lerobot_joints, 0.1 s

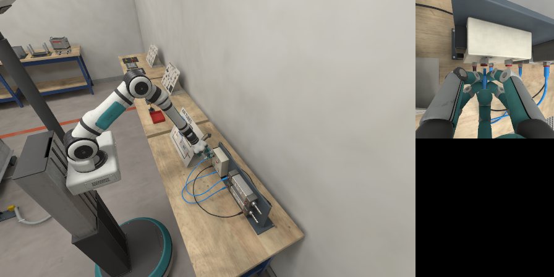R joints -9 50 104 94 -22 50, 673 7 177, 44 -31 -84, -73 -67 -13, 17, tips 0 -18 145, 18 -6 147, 6 9 143, 12 -17 93, -11 -4 143. Torso joints 920. Base. Camera 292 -776 1090, 33 68 -65, 90 -43 1
{"j1.pos": -9.4, "j2.pos": 49.6, "j3.pos": 104.2, "j4.pos": 94.1, "j5.pos": -22.0, "j6.pos": 49.8, "grip.pos": 11, "thumb_x.pos": 0.0, "thumb_y.pos": -18.1, "thumb_z.pos": 145.1, "index_x.pos": 17.6, "index_y.pos": -5.7, "index_z.pos": 146.9, "middle_x.pos": 6.2, "middle_y.pos": 8.9, "middle_z.pos": 142.5, "ring_x.pos": 12.4, "ring_y.pos": -16.9, "ring_z.pos": 92.9, "little_x.pos": -10.5, "little_y.pos": -4.3, "little_z.pos": 142.6, "t1.pos": 920.0, "forward.pos": 0.0, "left.pos": 0.0, "turn_left.pos": 0.0}

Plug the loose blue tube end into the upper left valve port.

{"j1.pos": -9.7, "j2.pos": 48.4, "j3.pos": 107.3, "j4.pos": 89.8, "j5.pos": -22.1, "j6.pos": 54.7, "grip.pos": 1, "thumb_x.pos": 0.0, "thumb_y.pos": -18.0, "thumb_z.pos": 145.0, "index_x.pos": 17.0, "index_y.pos": -6.0, "index_z.pos": 146.7, "middle_x.pos": -2.5, "middle_y.pos": -0.1, "middle_z.pos": 134.6, "ring_x.pos": 12.1, "ring_y.pos": -16.6, "ring_z.pos": 93.0, "little_x.pos": 1.0, "little_y.pos": 2.7, "little_z.pos": 134.2, "t1.pos": 920.0, "forward.pos": -0.1, "left.pos": 0.0, "turn_left.pos": 0.0}
